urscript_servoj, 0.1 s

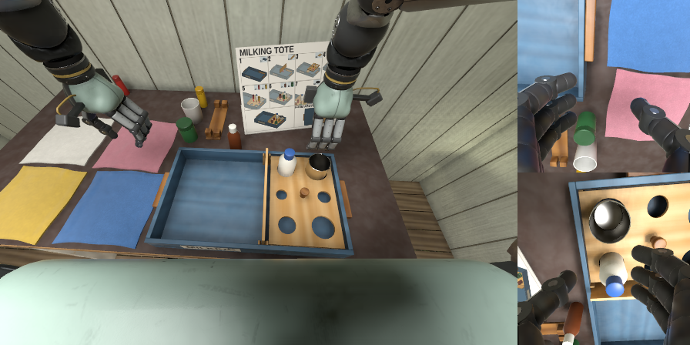R joints 133 33 -116 117 -73 31 -6, 459 -156 1013, 0 0 -100, -100 5 0, 55, tips 0 -37 145, 23 36 147, 0 36 146, -23 36 147. L joints 149 52 -134 118 -82 32 52, 440 324 1036, -1 2 -100, 5 100 2, 56, tips 0 37 145, 23 -35 147, 0 -36 147, -23 -35 147. Torso joints 655. Base. Head 0 58. Camera 122 -2 1367, 53 0 -85, 0 -100 0
servoj([2.3230, 0.5759, -2.0316, 2.0474, -1.2668, 0.5347, -0.1132]) # right
rq_move(143) # right
set_thumb([0.000, -0.037, 0.145]) # right
set_index([0.023, 0.036, 0.147]) # right
set_middle([0.000, 0.036, 0.146]) # right
set_ring([-0.023, 0.036, 0.147]) # right
servoj([2.6055, 0.9038, -2.3473, 2.0667, -1.4255, 0.5509, 0.9031]) # left
rq_move(143) # left
set_thumb([0.000, 0.037, 0.145]) # left
set_index([0.023, -0.035, 0.147]) # left
set_middle([0.000, -0.036, 0.147]) # left
set_ring([-0.023, -0.035, 0.147]) # left
set_torso([0.655])
set_base([0.000, 0.000, 0.0000])
set_head([-0.0010, 1.0137])

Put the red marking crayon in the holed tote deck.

servoj([2.3230, 0.5738, -2.0312, 2.0465, -1.2673, 0.5353, -0.1126]) # right
set_thumb([0.000, -0.038, 0.145]) # right
servoj([2.6057, 0.9054, -2.3480, 2.0658, -1.4257, 0.5510, 0.9014]) # left
rq_move(141) # left
set_base([0.017, 0.038, 0.0002])
